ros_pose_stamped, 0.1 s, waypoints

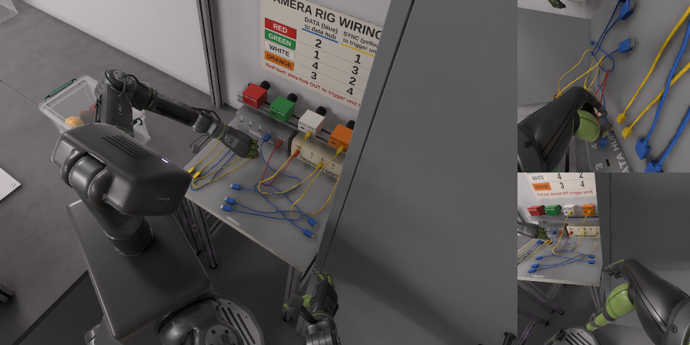R 312 -144 135, -14 61 -78, 98 22 0, 96, tips 15 -12 123, 21 106 124, 4 106 125, -13 107 122, -28 104 102. L 481 377 46, 70 6 -71, -9 100 0, 6, tips 15 -32 124, 15 -63 125, 6 -43 74, -10 -40 66, -21 -39 59. Base. Camera 61 -356 1085, 30 50 -81, 85 -53 -1
right_pose: {position: {x: 0.3118, y: -0.1443, z: 0.1354}, orientation: {x: -0.591, y: -0.735, z: -0.206, w: 0.261}}
right_gripper: {position: 0.0960}
right_thumb: {thumb_x: 0.0150, thumb_y: -0.0120, thumb_z: 0.1231}
right_index: {index_x: 0.0211, index_y: 0.1057, index_z: 0.1242}
right_middle: {middle_x: 0.0040, middle_y: 0.1062, middle_z: 0.1253}
right_ring: {ring_x: -0.0125, ring_y: 0.1067, ring_z: 0.1216}
right_little: {little_x: -0.0281, little_y: 0.1044, little_z: 0.1022}
left_pose: {position: {x: 0.4807, y: 0.3767, z: 0.0465}, orientation: {x: -0.045, y: 0.923, z: 0.016, w: 0.382}}
left_gripper: {position: 0.0064}
left_thumb: {thumb_x: 0.0150, thumb_y: -0.0315, thumb_z: 0.1244}
left_index: {index_x: 0.0154, index_y: -0.0626, index_z: 0.1251}
left_middle: {middle_x: 0.0063, middle_y: -0.0434, middle_z: 0.0742}
left_ring: {ring_x: -0.0097, ring_y: -0.0399, ring_z: 0.0660}
left_little: {little_x: -0.0215, little_y: -0.0390, little_z: 0.0594}
base: {forward: 0.0000, left: 0.0000, turn_left: 0.000}

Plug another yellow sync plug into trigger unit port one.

right_pose: {position: {x: 0.3115, y: -0.1448, z: 0.1354}, orientation: {x: -0.593, y: -0.736, z: -0.205, w: 0.255}}
left_pose: {position: {x: 0.4818, y: 0.3781, z: 0.0359}, orientation: {x: -0.046, y: 0.924, z: 0.018, w: 0.379}}
left_gripper: {position: 0.0091}
left_thumb: {thumb_x: 0.0149, thumb_y: -0.0295, thumb_z: 0.1248}
left_index: {index_x: 0.0150, index_y: -0.0641, index_z: 0.1255}
left_middle: {middle_x: 0.0062, middle_y: -0.0433, middle_z: 0.0745}
left_ring: {ring_x: -0.0097, ring_y: -0.0400, ring_z: 0.0665}
left_little: {little_x: -0.0213, little_y: -0.0383, little_z: 0.0591}
base: {forward: 0.0001, left: 0.0006, turn_left: 0.000}
